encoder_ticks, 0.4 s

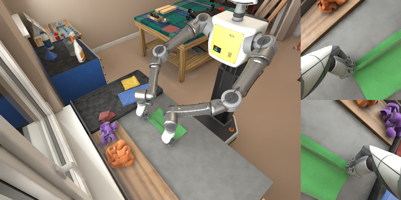R joints 68 23 -82 53 80 -67 44, 714 -122 31, -57 0 -82, 82 1 -57, 0, tips 17 44 135, 25 54 136, 6 55 135, -11 56 132. L joints 61 24 -67 57 67 -75 44, 705 139 32, -57 -1 -82, -82 -1 57, 0, tips 18 -46 134, 26 -56 136, 7 -57 135, -11 -57 132. Torso joints 793. Base. Camera 1138 607 1061, -37 -59 -72, -81 59 -7
2826,2307,1112,2645,2963,1282,2547,0,17,44,135,25,54,136,6,55,135,-11,56,132,2741,2323,1286,2701,2807,1192,2549,0,18,-46,134,26,-56,136,7,-57,135,-11,-57,132,793,0,0,2048

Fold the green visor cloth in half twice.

2826,2367,1070,2770,2875,1367,2662,32,14,26,134,25,74,135,7,75,136,-11,74,131,2715,2367,1279,2805,2714,1244,2627,32,15,-27,135,25,-74,136,7,-74,135,-11,-75,132,792,0,0,2048
